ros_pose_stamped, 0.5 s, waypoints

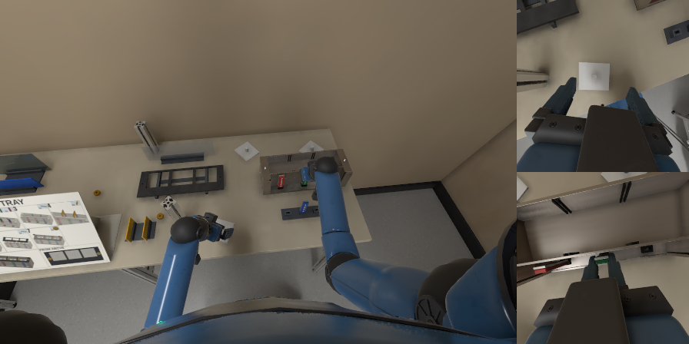R 595 -262 90, 43 1 -90, 2 -100 0, 21. L 406 105 126, 38 -22 -90, -50 -87 0, 94. Base. Camera 95 -6 909, 55 -6 -83, -10 -99 0
right_pose: {position: {x: 0.5948, y: -0.2621, z: 0.0905}, orientation: {x: -0.975, y: -0.011, z: -0.221, w: 0.002}}
right_gripper: {position: 0.0213}
left_pose: {position: {x: 0.4058, y: 0.1047, z: 0.1258}, orientation: {x: 0.941, y: -0.252, z: 0.217, w: 0.058}}
left_gripper: {position: 0.0940}
base: {forward: 0.0000, left: 0.0000, turn_left: 0.000}

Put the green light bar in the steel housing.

right_pose: {position: {x: 0.5948, y: -0.2621, z: 0.0885}, orientation: {x: -0.977, y: -0.011, z: -0.213, w: 0.003}}
right_gripper: {position: 0.0000}
left_pose: {position: {x: 0.4091, y: 0.1036, z: 0.1247}, orientation: {x: 0.942, y: -0.252, z: 0.216, w: 0.058}}
base: {forward: 0.0002, left: 0.0000, turn_left: 0.000}
